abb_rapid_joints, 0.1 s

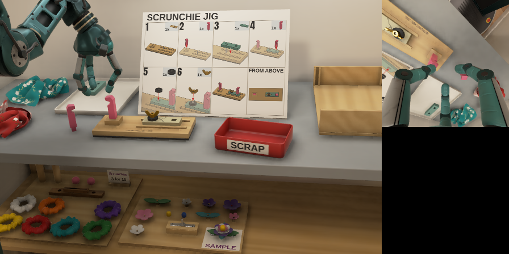R joints 0 11 101 -36 -102 -114, 442 -52 127, -5 6 -100, -22 97 7, 46, tips 0 -31 152, 27 16 152, -27 16 152. Torso joints 808. Camera -575 -635 541, 86 28 -43, 28 -96 -6
MoveAbsJ [-0.3,11.5,100.8,-36.3,-102.4,-114.1], vmax, fine, tool0;
g_MoveTo 46.2;
Set_thumb [0.0,-31.3,152.4];
Set_index [27.0,15.6,152.1];
Set_middle [-27.4,15.8,152.0];
Set_torso [808.2];

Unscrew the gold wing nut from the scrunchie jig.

MoveAbsJ [3.0,12.9,98.7,-37.8,-103.4,-110.8], vmax, fine, tool0;
g_MoveTo 45.6;
Set_thumb [0.0,-30.9,152.4];
Set_index [27.5,15.8,152.2];
Set_middle [-27.4,16.3,152.0];
